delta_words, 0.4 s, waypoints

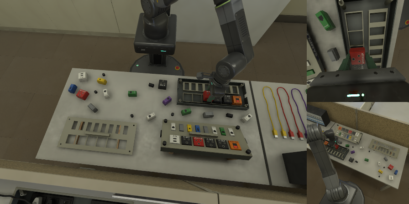R 267 653 335, -1 100 0, 9 0 100, 44. Base. Camera 1430, -2 91 42, 100 2 0

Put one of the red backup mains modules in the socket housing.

R left 1 down 2 near 1 tipaway 0 close 12 B500500500
